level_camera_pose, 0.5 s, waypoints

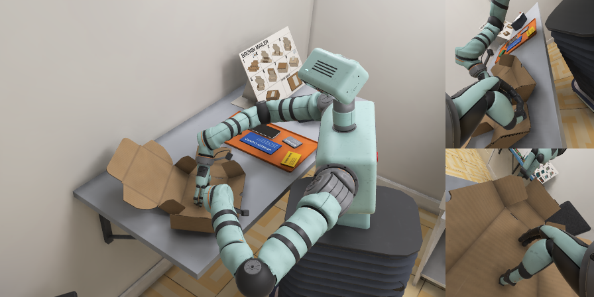R -64 1084 1210, -1 100 -1, -31 -1 -95, 70, tips 12 -3 105, 17 81 105, 3 79 104. L 10 1028 1040, 0 100 1, -5 1 -100, 0, tips 12 -36 90, 16 -42 91, 6 -38 52. Base. Camera 1098, 0 59 81, 100 0 0
R484771552499600499469499405070t500500500i500500500m500500500 L503757510500600501495501400000t500500500i500500500m500500500 B500500500

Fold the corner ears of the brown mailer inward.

R484774553500600500469500405071t501500500m500505502 L506763527500600500495500400000t505486491i503513491m500500501
